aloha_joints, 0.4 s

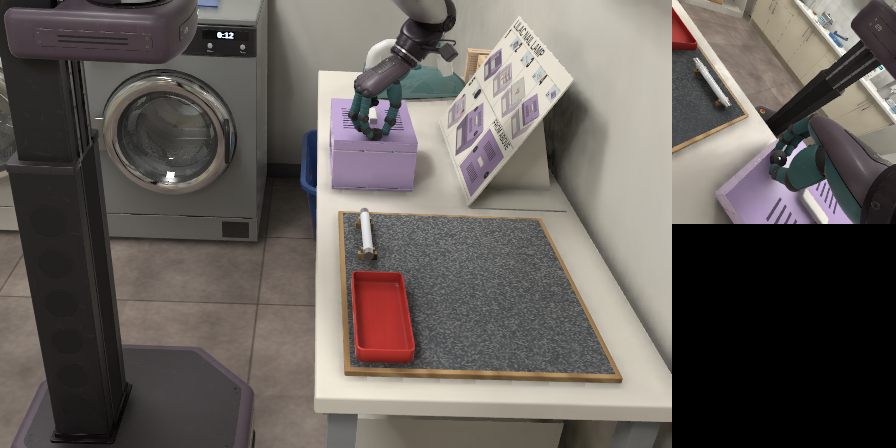R joints 17 82 54 74 -55 92 -159, 491 65 126, 0 0 -100, -92 -40 0, 21, tips 18 27 124, 23 63 125, 6 62 124, -10 43 56, -22 42 51. Torso joints 878. Base. Camera 369 -1260 685, 4 86 -50, 100 -1 5
[0.297, 1.438, 0.938, 1.297, -0.963, 1.606, -2.769, 0.22, 0.018, 0.027, 0.124, 0.023, 0.063, 0.125, 0.006, 0.062, 0.124, -0.010, 0.043, 0.056, -0.022, 0.042, 0.051, 0.878, 0.000, 0.000, 0.000]

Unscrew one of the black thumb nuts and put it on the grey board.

[0.429, 1.453, 0.982, 1.279, -0.754, 1.500, -2.385, 0.42, 0.015, 0.017, 0.124, 0.023, 0.073, 0.125, 0.006, 0.072, 0.125, -0.010, 0.042, 0.059, -0.022, 0.041, 0.055, 0.878, 0.000, 0.000, 0.000]
